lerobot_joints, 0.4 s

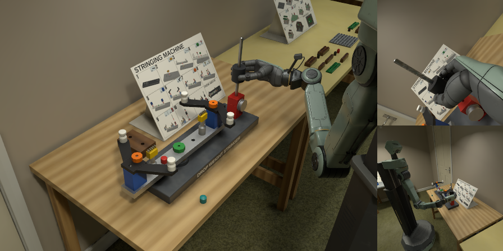R joints 11 9 105 79 -75 29, 594 160 229, -13 99 -3, 99 13 -8, 40, tips 14 27 148, 27 85 150, 5 87 150, -16 89 145. Torso joints 561. Base. Camera -584 579 895, 79 -15 -59, -19 -98 1
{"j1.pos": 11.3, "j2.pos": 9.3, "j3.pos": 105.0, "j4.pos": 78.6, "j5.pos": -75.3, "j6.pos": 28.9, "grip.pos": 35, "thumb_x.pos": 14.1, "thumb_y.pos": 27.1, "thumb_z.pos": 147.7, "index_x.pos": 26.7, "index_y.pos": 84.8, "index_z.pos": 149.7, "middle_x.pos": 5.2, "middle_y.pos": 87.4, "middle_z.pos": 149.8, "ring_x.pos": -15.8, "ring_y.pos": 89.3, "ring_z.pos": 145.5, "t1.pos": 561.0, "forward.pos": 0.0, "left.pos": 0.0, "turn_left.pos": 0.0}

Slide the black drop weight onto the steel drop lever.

{"j1.pos": 11.3, "j2.pos": 9.3, "j3.pos": 105.0, "j4.pos": 78.6, "j5.pos": -75.3, "j6.pos": 28.9, "grip.pos": 37, "thumb_x.pos": 14.3, "thumb_y.pos": 26.0, "thumb_z.pos": 147.8, "index_x.pos": 26.8, "index_y.pos": 86.9, "index_z.pos": 149.8, "middle_x.pos": 5.1, "middle_y.pos": 88.5, "middle_z.pos": 149.8, "ring_x.pos": -15.8, "ring_y.pos": 91.3, "ring_z.pos": 145.5, "t1.pos": 561.2, "forward.pos": 0.0, "left.pos": 0.0, "turn_left.pos": 0.0}
